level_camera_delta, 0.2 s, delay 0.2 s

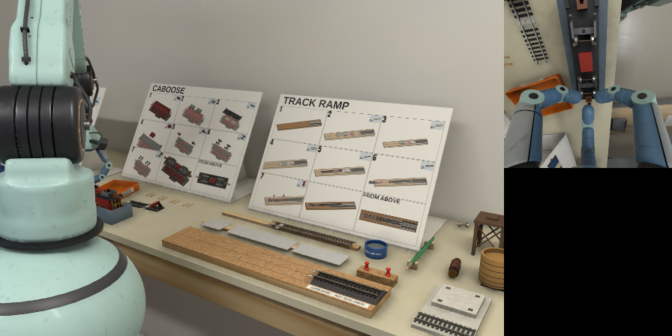R -419 382 1155, -2 100 -1, -94 -2 -35, 17, tips 0 -19 133, 17 10 133, -10 6 129. Base. Camera 451, -1 29 96, 100 2 0

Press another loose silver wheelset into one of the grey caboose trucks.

R500503500500500500485t500504497i494493495m500500500 B500500500
